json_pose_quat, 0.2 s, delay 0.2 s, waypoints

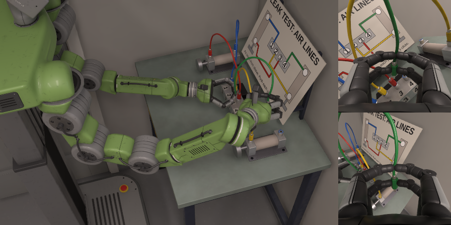R 682 -239 313, 71 58 -41, 68 -71 18, 0, tips 19 -8 131, 18 7 132, -18 12 130, -18 -13 130. L 659 -40 141, 92 -38 -5, -34 -75 -57, 0, tips 19 9 131, 18 -6 131, -18 -13 130, -18 12 130. Base. Camera 225 -1002 1316, 11 63 -77, 97 -25 -6
{"right": {"position": [0.682, -0.239, 0.313], "rotation": [0.131, -0.759, -0.359, -0.528], "gripper": 0.000, "thumb": [0.019, -0.008, 0.131], "index": [0.018, 0.007, 0.132], "middle": [-0.018, 0.012, 0.130], "ring": [-0.018, -0.013, 0.130]}, "left": {"position": [0.659, -0.040, 0.141], "rotation": [0.071, -0.636, 0.346, -0.686], "gripper": 0.000, "thumb": [0.019, 0.009, 0.131], "index": [0.018, -0.006, 0.131], "middle": [-0.018, -0.013, 0.130], "ring": [-0.018, 0.012, 0.130]}, "base": [0.000, 0.000, 0.000]}

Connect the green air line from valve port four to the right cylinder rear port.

{"right": {"position": [0.694, -0.239, 0.301], "rotation": [0.154, -0.740, -0.329, -0.567], "thumb": [0.018, 0.009, 0.118], "index": [0.018, -0.020, 0.109], "middle": [-0.018, -0.013, 0.112], "ring": [-0.018, 0.012, 0.112]}, "left": {"position": [0.663, -0.051, 0.142], "rotation": [0.072, -0.637, 0.284, -0.713], "thumb": [0.019, -0.009, 0.117], "index": [0.018, 0.020, 0.109], "middle": [-0.018, 0.013, 0.111], "ring": [-0.018, -0.013, 0.112]}}
